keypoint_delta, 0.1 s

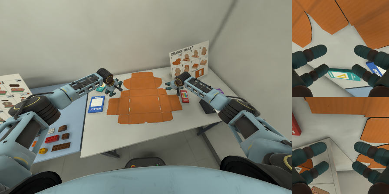R 220 607 542, -3 88 47, -100 0 -7, 38, tips 19 -27 111, 19 27 112, -19 27 112, -19 -27 112. L -233 576 488, -2 94 33, -53 27 -80, 38, tips 19 27 112, 19 -27 111, -19 -27 112, -19 27 111. Base. Head -4 54. Camera 652, 0 81 59, 100 0 0

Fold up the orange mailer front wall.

R500500500504500500495500500t500500500i500500500m500500500r500500500 L492518504480492527521498500t500501500i500500500m500499500r500501500 B500500500
